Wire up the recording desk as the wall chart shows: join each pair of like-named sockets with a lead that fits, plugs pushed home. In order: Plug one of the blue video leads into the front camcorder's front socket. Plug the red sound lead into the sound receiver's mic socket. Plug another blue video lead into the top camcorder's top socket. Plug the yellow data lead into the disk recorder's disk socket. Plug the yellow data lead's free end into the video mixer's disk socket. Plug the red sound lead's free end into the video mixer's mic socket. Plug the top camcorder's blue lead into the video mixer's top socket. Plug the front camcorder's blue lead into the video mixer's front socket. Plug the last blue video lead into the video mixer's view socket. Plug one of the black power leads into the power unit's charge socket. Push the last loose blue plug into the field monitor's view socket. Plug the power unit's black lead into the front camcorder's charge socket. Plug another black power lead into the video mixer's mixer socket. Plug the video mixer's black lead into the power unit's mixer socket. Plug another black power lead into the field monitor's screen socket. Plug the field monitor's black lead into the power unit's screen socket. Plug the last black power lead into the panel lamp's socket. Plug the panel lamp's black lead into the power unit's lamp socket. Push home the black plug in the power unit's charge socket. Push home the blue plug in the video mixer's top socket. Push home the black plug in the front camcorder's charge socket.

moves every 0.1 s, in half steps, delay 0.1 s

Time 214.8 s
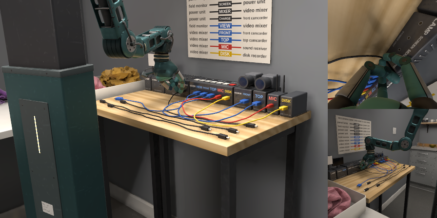C515 R512581618542583538562444555015t500529605i509505652m492504652e466526550

R516502509t500500498m496502500
R515498510i501501503m495503501
R513498512i502501503m495503502
R513498512i504502504m495503504
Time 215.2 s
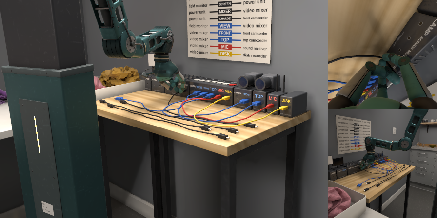C515 R512581618541583538562444555015t500529604i508504652m491505651e466526550

hold
hold
hold
R507502507
R500502497
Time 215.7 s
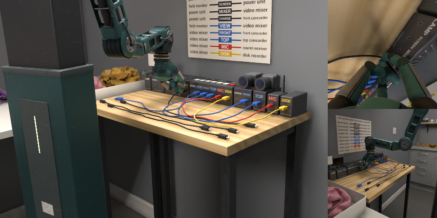C515 R512581618541583538562444555015t500529604i507504653m491505652e466526550

R488492489501496499500
R473478482500488500500i504502499m502499499
R454470483500474500500t500500499i503502499
R440474490500458500500i499500498
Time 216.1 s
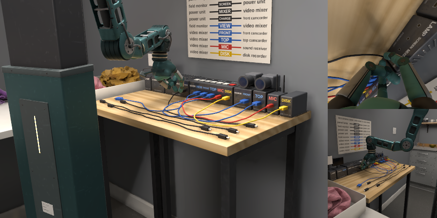C515 R510579616541582540559443557021t500529604i511506655m487507655e463527546

R436484500501448499500i498499498
R439492505503444497500t500500501
R444496509501444499500i498499499
R448498510501442501500t500500502
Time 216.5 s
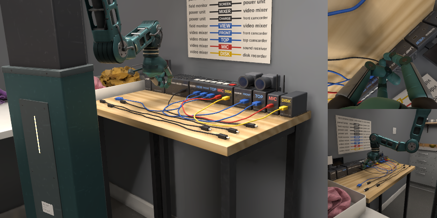C515 R498575616528582551539442571017t500529603i510506653m491505653e459529540

R450498512501442501500t500500502
R453498511500442500500t500500503
R451498513500442500500t500500501
R451500516500442500500t500500498
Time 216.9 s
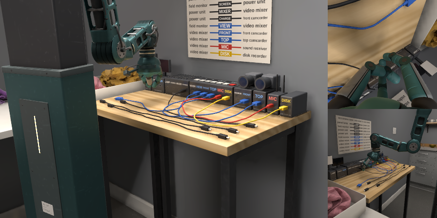C515 R484574618501581559502441581016t500529606i509505653m491505653e458529540

R450502517499442499500
R450502517497442500500
R446504516497444500500
R443504519500444500500
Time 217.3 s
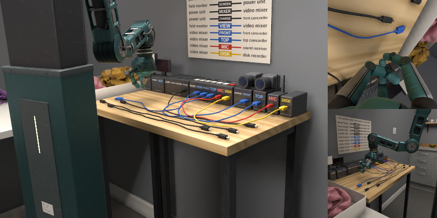C515 R473575621477582553468442575016t500529604i509505653m491505653e458528543

R443506519500444500500t500500501
R447508520500448500500
R452514519500458500500t500500502
R458520514501466501500t500500502
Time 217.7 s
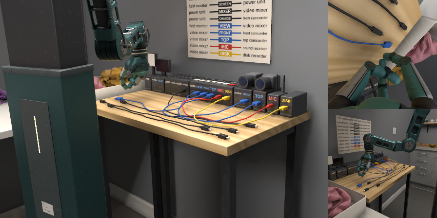C515 R462576625460582541443443559016t500529604i509505653m491505653e458527549

R474526509501478501500
R492526503500490500500t500500498
R500518500
hold
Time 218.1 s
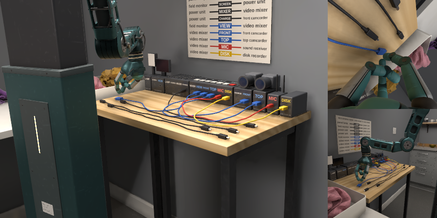C515 R454581627452582531432442545016t500529606i509505653m491505653e457526552

hold
hold
Rt500500501i507504500m493504500
hold
Rt500500502i507504499m493504499
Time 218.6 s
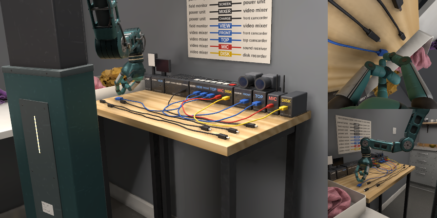C515 R455582627452582531432442545017t500529604i509505653m491505653e457526552

Rt500500502i507504500m493504500
hold
Rt500500498
Rm498501500
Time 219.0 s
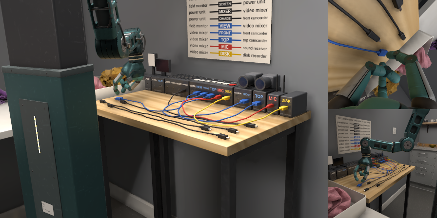C515 R455582627452582531432443545031t500529606i519511652m482511652e457526552

hold
hold
hold
R497514500501498499500t500500501
R497526500
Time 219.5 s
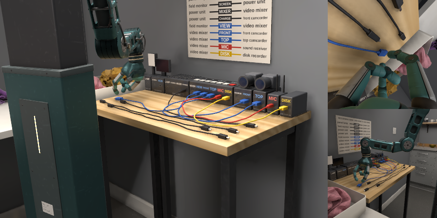C515 R455582627452582531432442545033t500529604i520512652m480512652e457526552

R497530500500498500500t500500502
R500524500t500500502
R500514500
hold
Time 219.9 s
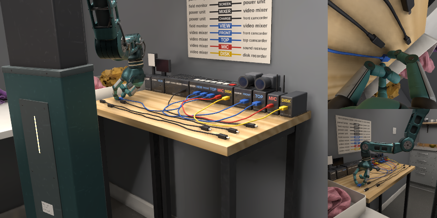C515 R454588627452582531431443544034t500529606i520512652m480512652e457526552

R500502500
hold
hold
hold
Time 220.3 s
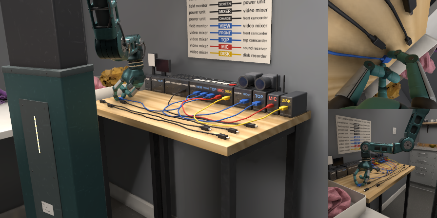C515 R454588627452582531431443544034t500529607i520512652m480512652e457526552

Ri495497500m505497500
hold
Ri496498500
Ri496498500m504498500
Ri495497499m506497499
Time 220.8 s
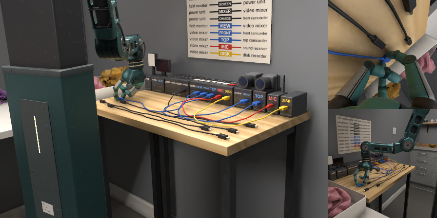C515 R454588627452582531431442544029t500529606i517510653m483510653e457526552

Ri493496498m507496498
Ri492495497m509495497
Ri491495495m510494495
Ri490494494m511494494
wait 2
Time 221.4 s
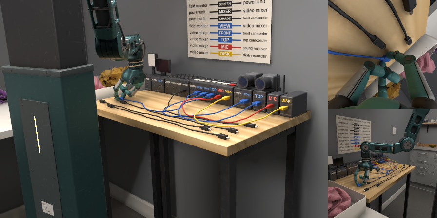C515 R454588627452582531431442544028t500529606i516509653m484509653e457526552

hold
R500482497500502500500i499499500m501499499
R500462497500506500500m502499499
R506454500500522500500i497498499m503498498
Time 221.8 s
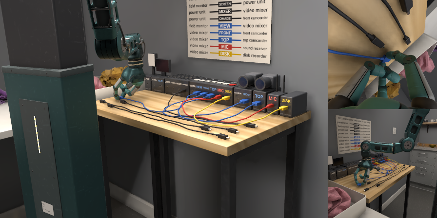C515 R454587627452582531431443545028t500529607i517510653m483510653e457526552

R510460501500538500500i495497498m505497497
R520468504500548500500i494496497m507496497
R529476507500554500500i492496497m508495497
R532484509501558501500
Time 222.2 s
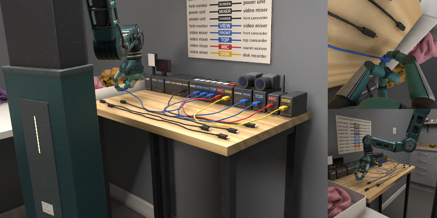C515 R457578627461582542444443560029t500529606i517510653m483510652e457527549

R530492511501558501500
R528496511500558500500
R528496511500558500500
R525496511500558500500
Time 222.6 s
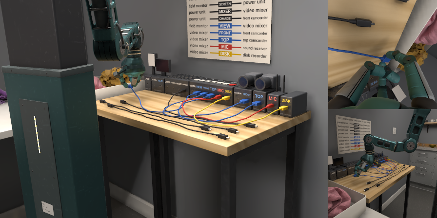C515 R465576630485582556478442579028t500529607i517510653m484509653e457527548

R526496513500556500500
R526500515501556501500
R528504517501558501500
R527508521500560500500
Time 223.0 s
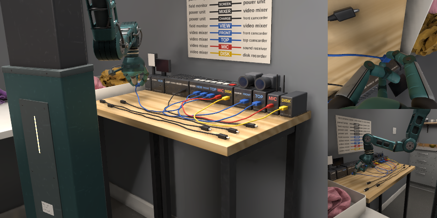C515 R471576633509581558512442580028t500529606i517510653m484509653e456527549

R527508524500558500500
R526510528500556500500
R526514531500554500500
R523514531500546500500
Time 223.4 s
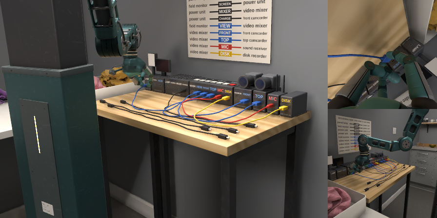C515 R477578638532581548544442568028t500529606i517510653m484509653e457525556

R521512527500538500500
R521510521500524500500
R519508517501514501500
R516504515
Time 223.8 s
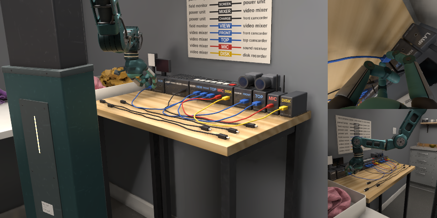C515 R482581644543581539559442556028t500529607i517510653m484509653e458521565

R513500512
hold
R501500501
hold
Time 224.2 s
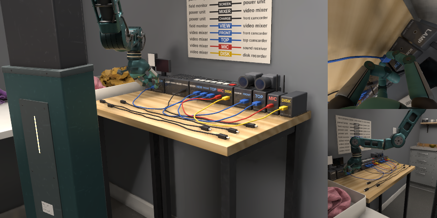C515 R484581645543581539560442555028t500529606i517510653m484509653e459520568

hold
R504500501499496501500
R507500504496494502500
R510500506
R509502508500498500500
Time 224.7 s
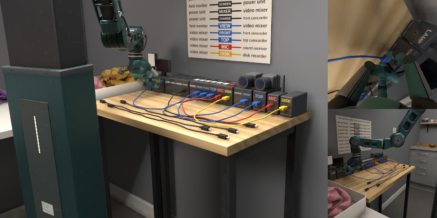C515 R485581646541582539559443557028t500529607i517510653m484509653e460519568

hold
hold
hold
hold
R503500500499500501500
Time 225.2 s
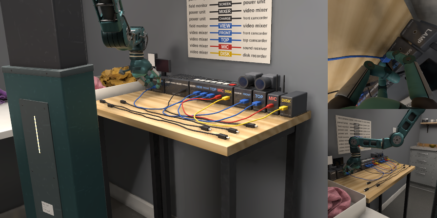C515 R486581647541582539559443557028t500529606i517510653m484509653e460519570

R504500501499498501500
R506498502
R504498504
R506498505i498499499m501499500
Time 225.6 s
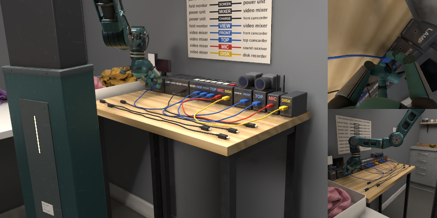C515 R487581647540583539559444558028t500529606i517510653m484509653e461518570

R507498507i497498498m501499499
Ri495497497m502499499
Ri494496496m503498498
Ri493496496m505497498
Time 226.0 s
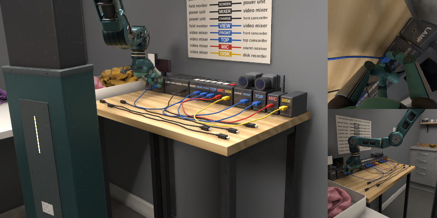C515 R488581648540583539559444558028t500529607i516509652m483510653e461518571

Ri493496497m507496497
Ri499499498m503498498
Ri502501498m501499498
Ri505503498m500500498
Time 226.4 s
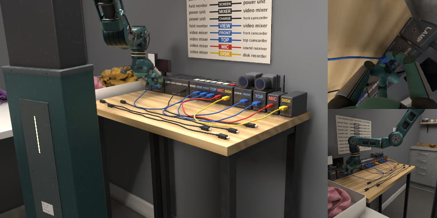C515 R488581648540583539559444558029t500529606i517510652m483510652e461518571

Ri506503499m498501499
Ri506503501m496502501
Ri502501502m496502502
Ri499499502m498501502
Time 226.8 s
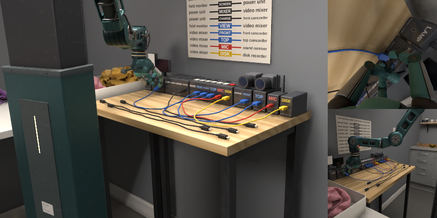C515 R488581648540583539559444558035t500529607i523513651m481511652e462518571

hold
hold
Rm500500499
hold
hold
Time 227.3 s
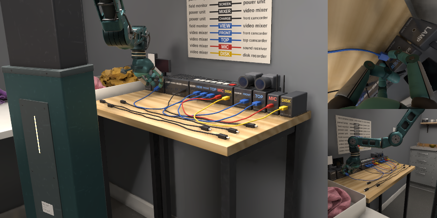C515 R488581648540583539559444558035t500529606i521512652m480512653e462518571

R492506491500504500500
R485514484501506499500
R482522484501506499500
R487524488
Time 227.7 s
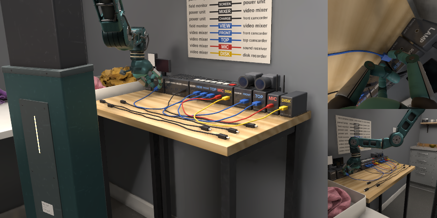C515 R486582646542582539560443557035t500529606i521512652m479512652e461519569

R493518493500502500500
R499508499
hold
hold
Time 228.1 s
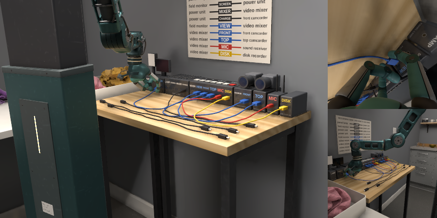C515 R485586645543582538561443555035t500529607i521512652m479512652e459520568

Ri492496501m507496501
Ri493496501
Ri492496500m507496500
Ri494496499m506496499
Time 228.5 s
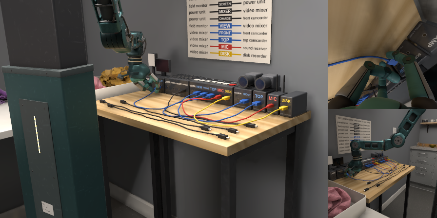C515 R485586645543582538561443555027t500529606i516509653m484509653e460519568

hold
hold
hold
hold
hold
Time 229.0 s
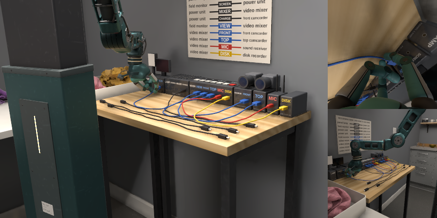C515 R485586645543582538561443555019t500529607i511506652m489506652e460519568

Rt500500497
hold
hold
R502498507
R504496511
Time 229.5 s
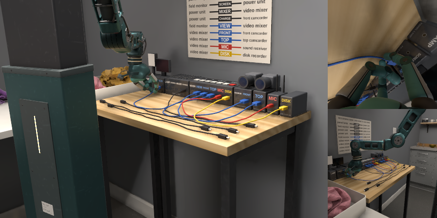C515 R485586645543582538561443555019t500529604i511506652m489506652e460519568

R505490510t500500501
R504486504t500500502
R507486507t500500502
R510486509503502500500t500500502m500500501
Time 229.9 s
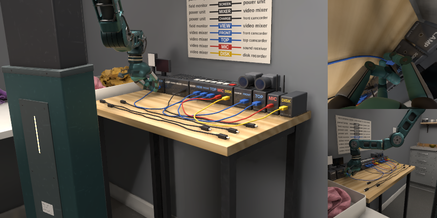C515 R485584646542582538561443556019t500529604i510506652m490506652e460519569

R515486513i501500501
R518484516t500500498
R518488516501500499500i502501502m499501502
R516494515
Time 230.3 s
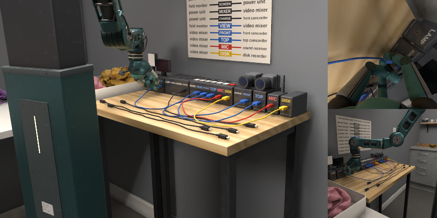C515 R485583646542583538561444555018t500529606i510506652m490506652e460518570

R515496513
hold
hold
R506500505
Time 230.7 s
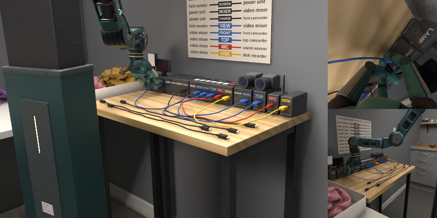C515 R486582647542583537561444556018t500529604i510506653m491505653e461518571

R497498497
R488486484
R481474467500504500500t500500502i500500499m499501498
R496470441500510500500t500500499m500500498
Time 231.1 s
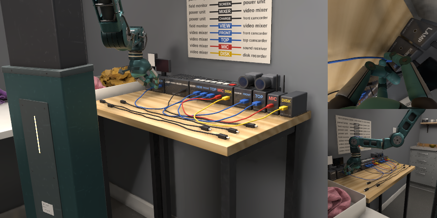C515 R485580646543582538561443555020t500529604i511507654m489506654e460519568

R520472417500516500500t500499499
R549482402500522500500
R566490395500526500500
R570496394500530500500
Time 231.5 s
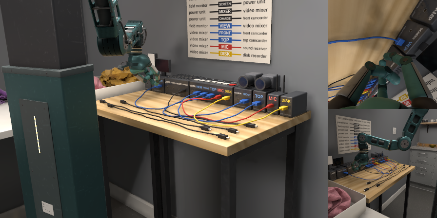C515 R489575630546582534567443548018t500528603i511506652m489506652e459525555

R567500394499532499500t500501501
R569502395499534499500
R572502398499536499500t500501502
R572502398500538497500t500501502
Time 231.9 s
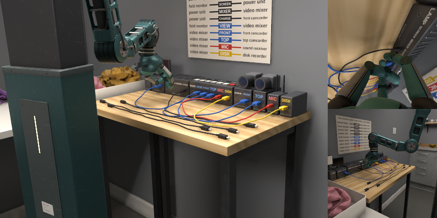C515 R504574607552582523576443532019t500529604i511506652m489506652e459528541

R570500399500538494500
R570500397500538494500t500499498
R569502395500538497500
R570502397499538499500t500499498
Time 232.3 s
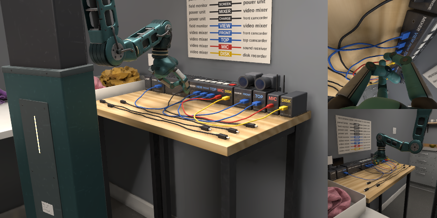C515 R517574588557581510580442513019t500530606i511506652m489506652e457529533

R572502398499538499500
R576500399499538499500
R578498400500536500500t500500501
R578498400499536501500
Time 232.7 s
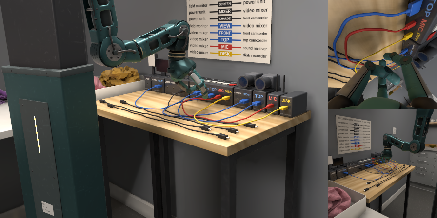C515 R534575562558581492580442487019t500529604i511506652m489506652e459529532

R576498399499534504500t500501502
R576496399499532501500t500501502
R575496401500530500500
R569502404499528499500t500499498
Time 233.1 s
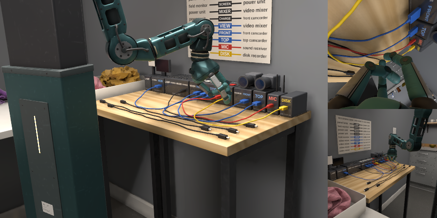C515 R550574540552582478576443468019t500529606i511506652m489506652e470528532

R563508411499524499500
R552518426499518499500
R540524442500512500500
R522528466500508500500
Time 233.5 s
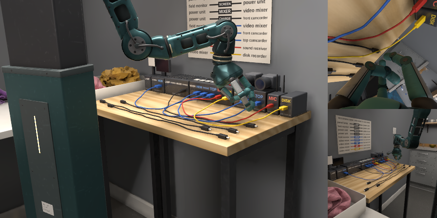C515 R563576521548582469569443455019t500529604i511506652m489506652e482525529

R509528487
R500520497t500501501
Rt500501502
Rt500501502
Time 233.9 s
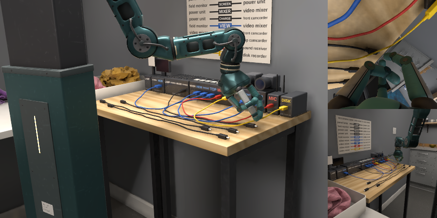C515 R566582516547582468567443453019t500529604i511506652m489506652e485523528

hold
Rt500499498i505503500m495503500
hold
hold
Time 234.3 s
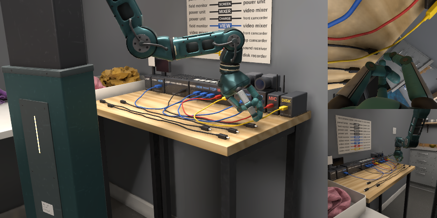C515 R566582516547582468567443453020t500529605i511507652m489507652e485523528

hold
hold
Rt500500501
Rt500501501
Rt500501502
Rt500501502
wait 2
R503512500499508501500
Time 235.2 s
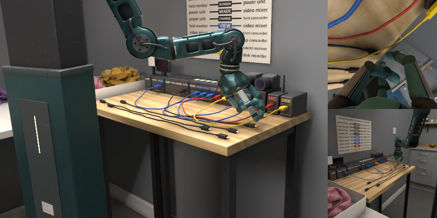C515 R566582516547582468567443453027t500530606i516509652m484509652e485523528

R504524498497512500500
R503528500499508499500
R499524501
R492514506
